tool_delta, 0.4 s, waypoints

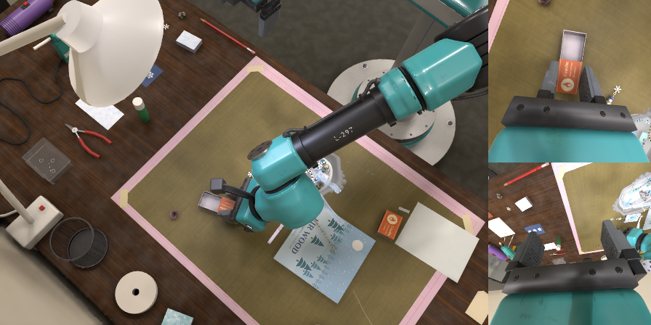R 4 639 550, 0 100 0, 70 0 -71, 94. L -28 873 242, -60 79 15, 35 9 93, 36. Camera 899, 0 93 36, 100 0 0

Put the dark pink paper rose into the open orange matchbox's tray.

R485505508500497500460 L500500500500500500511
